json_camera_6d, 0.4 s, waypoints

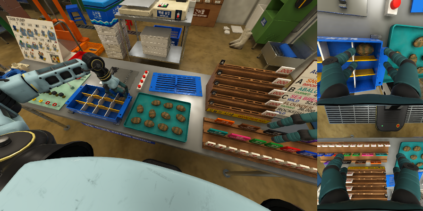R 359 80 256, 0 54 84, -97 -21 14, 112, tips 19 -66 131, 19 66 131, -19 66 131, -19 -66 131. L -229 -70 628, 19 50 85, 96 7 -26, 61, tips 19 38 131, 19 -39 131, -19 -39 131, -19 41 131. Base. Camera 572, 0 -54 -84
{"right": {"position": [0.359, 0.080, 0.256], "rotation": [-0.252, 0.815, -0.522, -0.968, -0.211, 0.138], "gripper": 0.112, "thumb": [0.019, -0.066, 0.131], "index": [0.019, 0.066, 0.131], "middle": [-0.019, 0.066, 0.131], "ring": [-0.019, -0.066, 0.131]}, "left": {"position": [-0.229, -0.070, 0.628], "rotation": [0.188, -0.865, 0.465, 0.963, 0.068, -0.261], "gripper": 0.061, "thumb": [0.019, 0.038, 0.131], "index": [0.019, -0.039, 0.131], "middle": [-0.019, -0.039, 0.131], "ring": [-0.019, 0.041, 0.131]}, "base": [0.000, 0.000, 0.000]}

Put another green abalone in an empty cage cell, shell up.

{"right": {"position": [0.359, 0.080, 0.256], "rotation": [-0.252, 0.814, -0.523, -0.968, -0.211, 0.137], "gripper": 0.112, "thumb": [0.019, -0.066, 0.131], "index": [0.019, 0.066, 0.131], "middle": [-0.019, 0.066, 0.131], "ring": [-0.019, -0.066, 0.131]}, "left": {"position": [-0.182, -0.051, 0.607], "rotation": [0.625, -0.693, 0.359, 0.771, 0.476, -0.423], "gripper": 0.051, "thumb": [0.019, 0.033, 0.131], "index": [0.019, -0.033, 0.131], "middle": [-0.019, -0.033, 0.131], "ring": [-0.019, 0.035, 0.131]}, "base": [0.000, 0.000, 0.000]}
